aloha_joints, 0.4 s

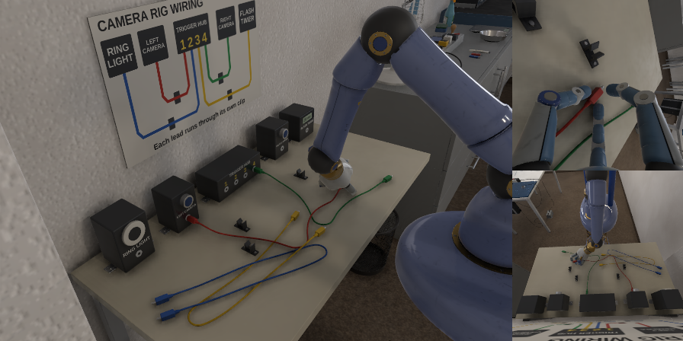R joints -8 44 -6 120 103 -42 38, 467 -160 799, 10 -70 -71, -81 -46 35, 28, tips 0 -20 145, 20 12 146, -19 13 146. Torso joints 502. Base. Camera 72 730 1456, 53 -66 -54, -80 -60 -5
[-0.140, 0.775, -0.113, 2.098, 1.794, -0.728, 0.656, 0.20, 0.000, -0.020, 0.145, 0.020, 0.012, 0.146, -0.019, 0.013, 0.146, 0.502, 0.000, 0.000, 0.000]

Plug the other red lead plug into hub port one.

[-0.137, 0.796, -0.114, 2.091, 1.788, -0.720, 0.661, 0.11, 0.000, -0.015, 0.146, 0.014, 0.008, 0.147, -0.012, 0.007, 0.146, 0.502, 0.000, 0.000, 0.000]
